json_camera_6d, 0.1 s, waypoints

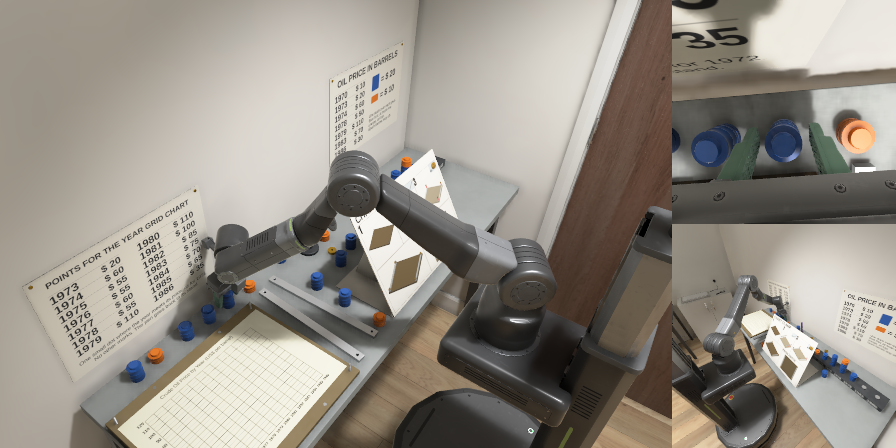R -291 193 1345, -21 66 73, 60 -50 63, 50. Base. Camera 1011, 1 -78 -62
{"arm": {"position": [-0.291, 0.193, 1.345], "rotation": [-0.775, -0.563, 0.287, 0.597, -0.502, 0.626], "gripper": 0.050}, "base": [0.000, 0.000, 0.000]}

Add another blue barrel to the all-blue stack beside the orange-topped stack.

{"arm": {"position": [-0.291, 0.201, 1.351], "rotation": [-0.775, -0.566, 0.281, 0.594, -0.498, 0.632], "gripper": 0.050}, "base": [0.000, 0.000, 0.000]}
